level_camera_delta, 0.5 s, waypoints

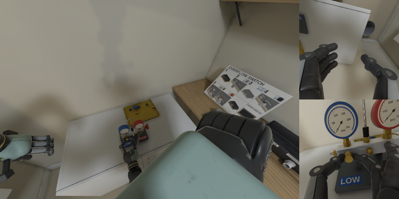R -151 672 277, -36 0 93, 93 12 36, 12, tips 0 -17 144, 23 81 144, 0 13 145, -23 83 143. L -449 440 128, -9 98 17, -88 0 -48, 52, tips 0 36 145, 23 -34 147, 0 -34 147, -23 -34 147. Base. Head -40 46. Camera 759, 0 72 70, 100 0 0

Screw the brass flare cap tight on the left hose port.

R500500498529500427504t500498500i500504498m500503500r500501499 L500500500500500500501t500500500i500500500m500500500r500500500 B500500500 E501500
